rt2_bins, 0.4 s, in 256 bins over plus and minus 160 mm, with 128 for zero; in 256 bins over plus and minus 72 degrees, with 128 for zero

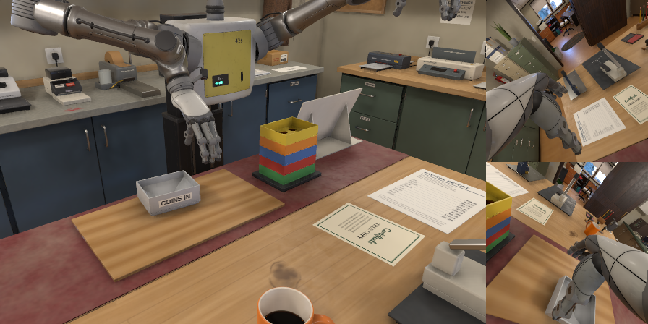R 460 -368 136, 1 1 -100, 99 -15 1, 104, tips 8 -14 131, 25 116 133, 6 117 134, -11 117 129. L 749 61 454, 0 0 -100, -100 0 0, 104, tips 9 10 133, 25 -112 135, 6 -113 135, -11 -113 131. Camera 1186 -882 505, -68 61 -42, 67 75 1

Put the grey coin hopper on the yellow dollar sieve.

0 114 75 99 129 128 126 0 128 128 128 128 128 128 128 128 128 128 128 128 128 128 128 128 128 128 0 128 128 128 128 128 128 128 128 128 128 128 128
